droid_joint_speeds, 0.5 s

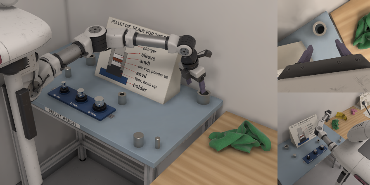R joints -3 99 93 72 98 79 125, 831 -361 111, 33 -8 -94, -27 -96 -2, 76. Torso joints 632. Base. Camera -449 -1058 992, 66 52 -54, 62 -79 0

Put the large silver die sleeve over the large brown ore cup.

[0.26, -0.13, 0.05, -0.63, 0.03, -0.18, 0.41, 0.31, 0.000, 0.000, 0.000, 0.000]
